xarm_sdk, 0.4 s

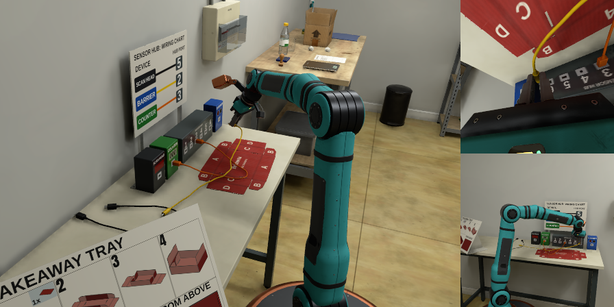R -154 -691 97, 12 -47 -88, 97 24 0, 11. Base. Camera 893 516 767, -58 -68 -45, -77 63 5
arm.set_servo_cartesian([-153.7, -691.4, 96.6, -179.9, 28.7, 104.0])
arm.set_gripper_position(87)
base.move(0.0, 0.0, 0.0)

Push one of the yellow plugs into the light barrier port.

arm.set_servo_cartesian([-216.7, -769.5, 79.8, -180.2, 28.9, 113.9])
arm.set_gripper_position(1)
base.move(0.0, 0.1, 0.0)
